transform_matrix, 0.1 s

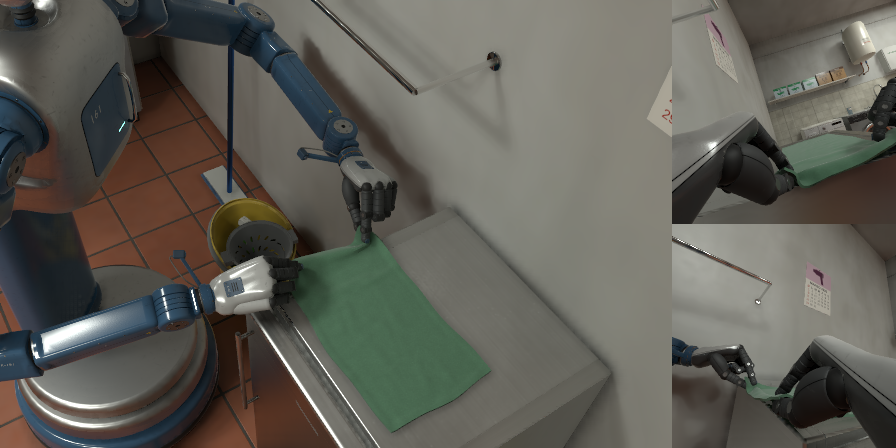R 593 -78 884, 57 66 -49, 67 -3 74, 0, tips 20 54 177, 24 75 179, 9 63 91, -15 61 81, -31 58 73. L 728 69 878, 25 -72 -65, -58 43 -69, 0, tips 17 -54 177, 25 -72 178, 9 -63 91, -14 -60 81, -31 -59 73. Camera 846 -1044 2176, -11 65 -75, 98 22 4
right matrix: -0.472 0.673 0.570 0.593 0.752 -0.031 0.659 -0.078 0.461 0.739 -0.492 0.884; gripper: 0.000; thumb: 0.020 0.054 0.177; index: 0.024 0.075 0.179; middle: 0.009 0.063 0.091; ring: -0.015 0.061 0.081; little: -0.031 0.058 0.073
left matrix: -0.776 -0.581 0.246 0.728 -0.548 0.429 -0.718 0.069 0.312 -0.692 -0.651 0.878; gripper: 0.000; thumb: 0.017 -0.054 0.177; index: 0.025 -0.072 0.178; middle: 0.009 -0.063 0.091; ring: -0.014 -0.060 0.081; little: -0.031 -0.059 0.073

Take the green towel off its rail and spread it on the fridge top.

right matrix: -0.472 0.673 0.570 0.594 0.752 -0.030 0.659 -0.078 0.461 0.739 -0.491 0.887; gripper: 0.012; thumb: 0.021 0.040 0.177; index: 0.022 0.088 0.178; middle: 0.009 0.063 0.100; ring: -0.015 0.059 0.089; little: -0.030 0.056 0.079
left matrix: -0.776 -0.581 0.246 0.728 -0.548 0.429 -0.718 0.069 0.312 -0.692 -0.651 0.881; gripper: 0.012; thumb: 0.021 -0.040 0.177; index: 0.021 -0.093 0.179; middle: 0.009 -0.061 0.103; ring: -0.014 -0.057 0.093; little: -0.030 -0.056 0.084
